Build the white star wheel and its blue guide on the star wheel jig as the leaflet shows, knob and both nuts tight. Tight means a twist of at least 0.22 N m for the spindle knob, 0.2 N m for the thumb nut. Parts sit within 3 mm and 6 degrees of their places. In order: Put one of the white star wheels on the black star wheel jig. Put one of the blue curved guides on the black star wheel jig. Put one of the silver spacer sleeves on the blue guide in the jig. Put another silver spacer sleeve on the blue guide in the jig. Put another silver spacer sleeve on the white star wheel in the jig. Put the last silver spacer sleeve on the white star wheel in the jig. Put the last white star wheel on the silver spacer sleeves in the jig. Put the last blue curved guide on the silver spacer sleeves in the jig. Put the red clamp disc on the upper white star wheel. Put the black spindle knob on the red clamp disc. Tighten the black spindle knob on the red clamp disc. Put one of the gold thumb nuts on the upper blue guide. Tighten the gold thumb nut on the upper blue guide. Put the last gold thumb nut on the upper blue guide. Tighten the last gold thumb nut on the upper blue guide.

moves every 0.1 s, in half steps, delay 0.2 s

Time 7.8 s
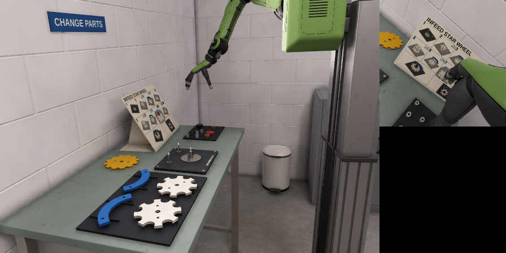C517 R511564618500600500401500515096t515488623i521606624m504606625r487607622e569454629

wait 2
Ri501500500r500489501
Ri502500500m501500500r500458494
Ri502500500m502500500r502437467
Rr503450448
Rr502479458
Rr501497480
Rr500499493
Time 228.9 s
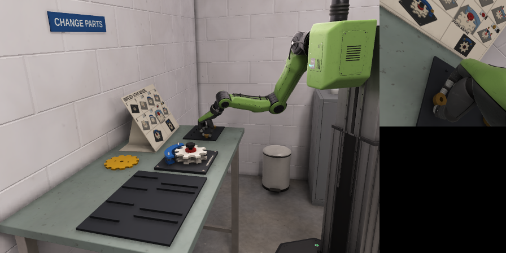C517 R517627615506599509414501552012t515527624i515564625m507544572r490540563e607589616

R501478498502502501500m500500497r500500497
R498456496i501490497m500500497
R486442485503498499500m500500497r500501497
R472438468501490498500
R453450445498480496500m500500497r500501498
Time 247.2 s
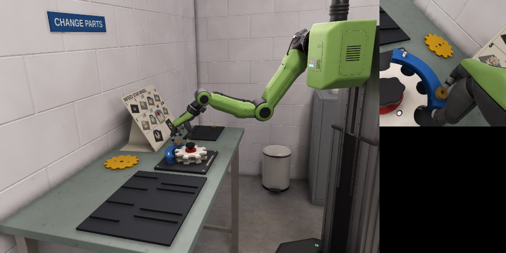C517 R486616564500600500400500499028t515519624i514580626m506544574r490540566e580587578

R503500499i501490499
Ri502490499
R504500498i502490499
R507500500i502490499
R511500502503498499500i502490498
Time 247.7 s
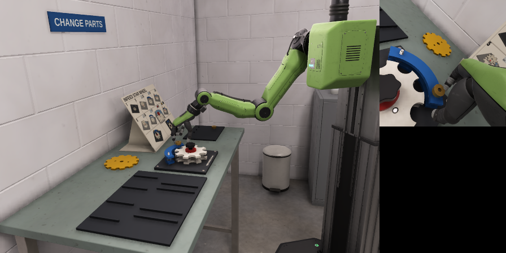C517 R487616566500600501400500500026t515519624i514576625m506543574r490540566e580587579

R511500504i502489498
R514502504
R515500502i502490499
R516500500500500500500i502490499
R517500498
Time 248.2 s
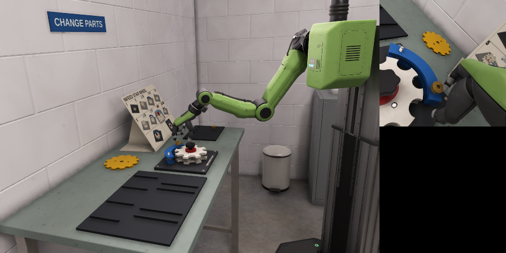C517 R488616567500600502400500500025t515519624i514575625m506543574r490540566e581588580

R516500493
R512500495i500501500
R511500493i500504501
R509500492498500499500i499507501
R508498491i499506501
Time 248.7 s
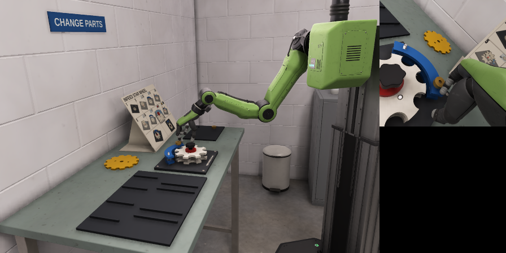C517 R492616567500600502400500500021t515519624i516567624m506544574r490540566e584590580

R506500490498500499500i499506501
R505500487497500501500i499505501
R502502485497500501500i500505500
R500502484
R498502480497498498500i501505500
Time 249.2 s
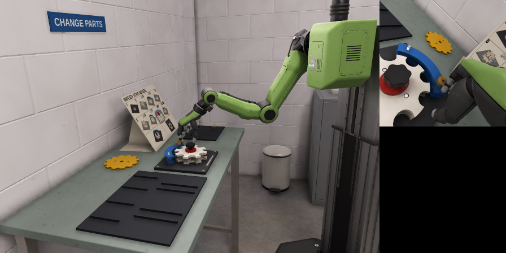C517 R494615565500600500400500500024t515519624i514573625m506544574r490540566e586591579

R496502479
R494504478497498501500i501507501
R493504484497500501500
R491504488i500508501
R489502491498500499500i500509501
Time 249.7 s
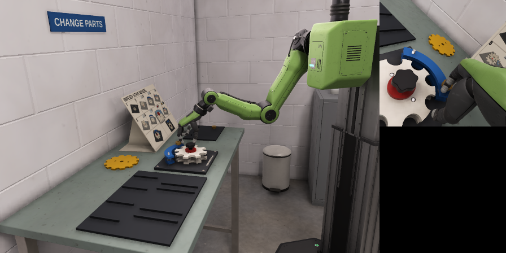C517 R494616561500600497400500500023t515519624i515571625m506544574r490540566e586591577

R486502492
R483502493i500510501
R483500497500500500500
R484500500i499508501
R485502505i498506500
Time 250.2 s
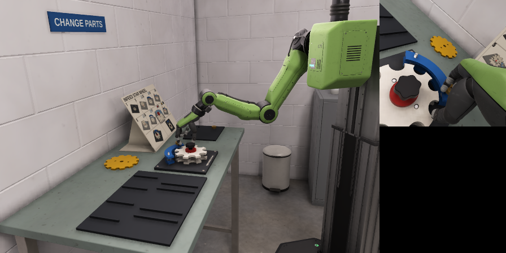C517 R491616559500600496400500499025t515519624i516574626m506544574r490540566e584590576

R488502505i498501500
R490500506i498499500
R490498510502500501500i498499500
R489500512i499499500
R491500516503500499500i498500499
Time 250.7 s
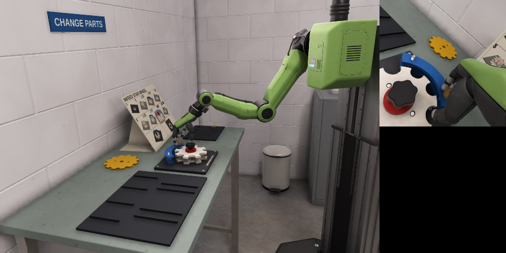C517 R488616559500600496400500499027t515519624i515578626m506544574r490540566e582588575

R493500519i498501499
R496500519503502499500i499498499
R500500516i499496499
R503500515504500500500i499494500
R505500515i500493500
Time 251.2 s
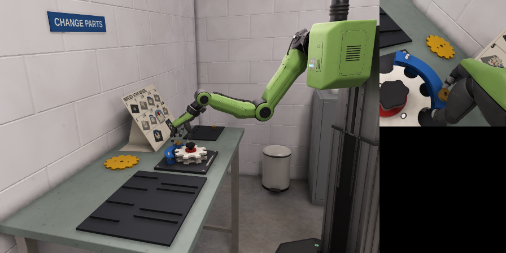C517 R486616562501600498400501500028t515519624i514580625m506544574r490540566e580587577

R505500515i501492500
R507500511503500499500i501491499
R508500509i501491499
R512502511503500499500i501490499
R515502511i501489499
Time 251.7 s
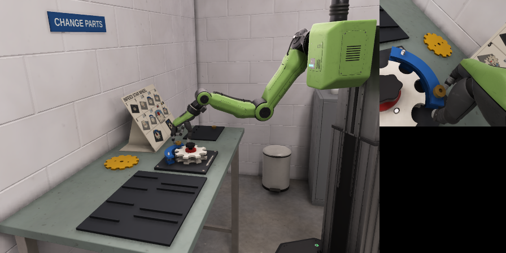C517 R487616565500600501400500499027t515519624i514579626m506544574r490540566e580587578

R516500505i502490499
R513498501
R513498498500500500500
R515500495
R513500494i500502500
